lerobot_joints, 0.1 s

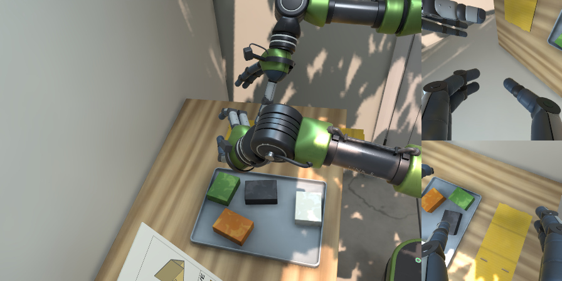R joints -11 28 70 48 -87 55, 695 15 196, 49 30 -82, 58 -81 5, 126, tips 0 -75 146, 12 74 147, -12 74 147. L joints 4 13 88 12 -64 -71, 707 149 220, 66 -67 -35, 17 59 -79, 36, tips 0 27 146, 12 -26 147, -12 -26 147. Torso joints 800. Base. Camera 417 646 774, 39 -59 -71, -90 -41 -16
{"right_j1.pos": -11.5, "right_j2.pos": 28.4, "right_j3.pos": 70.2, "right_j4.pos": 47.7, "right_j5.pos": -87.2, "right_j6.pos": 54.6, "right_grip.pos": 100, "right_thumb_x.pos": 0.0, "right_thumb_y.pos": -74.9, "right_thumb_z.pos": 145.6, "right_index_x.pos": 11.5, "right_index_y.pos": 73.7, "right_index_z.pos": 146.7, "right_middle_x.pos": -11.5, "right_middle_y.pos": 73.7, "right_middle_z.pos": 146.7, "left_j1.pos": 4.3, "left_j2.pos": 13.4, "left_j3.pos": 87.9, "left_j4.pos": 11.5, "left_j5.pos": -64.1, "left_j6.pos": -70.9, "left_grip.pos": 29, "left_thumb_x.pos": 0.0, "left_thumb_y.pos": 26.9, "left_thumb_z.pos": 145.6, "left_index_x.pos": 11.5, "left_index_y.pos": -26.2, "left_index_z.pos": 146.7, "left_middle_x.pos": -11.5, "left_middle_y.pos": -26.2, "left_middle_z.pos": 146.7, "t1.pos": 799.7, "forward.pos": 0.0, "left.pos": 0.0, "turn_left.pos": 0.0}

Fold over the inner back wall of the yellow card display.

{"right_j1.pos": -11.5, "right_j2.pos": 28.6, "right_j3.pos": 69.9, "right_j4.pos": 47.6, "right_j5.pos": -87.1, "right_j6.pos": 54.5, "right_grip.pos": 100, "right_thumb_x.pos": 0.0, "right_thumb_y.pos": -74.8, "right_thumb_z.pos": 145.6, "right_index_x.pos": 11.5, "right_index_y.pos": 73.6, "right_index_z.pos": 146.8, "right_middle_x.pos": -11.5, "right_middle_y.pos": 73.6, "right_middle_z.pos": 146.8, "left_j1.pos": 4.3, "left_j2.pos": 13.5, "left_j3.pos": 87.7, "left_j4.pos": 11.5, "left_j5.pos": -64.0, "left_j6.pos": -70.9, "left_grip.pos": 28, "left_thumb_x.pos": 0.0, "left_thumb_y.pos": 26.7, "left_thumb_z.pos": 145.2, "left_index_x.pos": 11.5, "left_index_y.pos": -26.2, "left_index_z.pos": 146.2, "left_middle_x.pos": -11.5, "left_middle_y.pos": -26.2, "left_middle_z.pos": 146.2, "t1.pos": 799.7, "forward.pos": -9.3, "left.pos": 57.6, "turn_left.pos": -5.9}
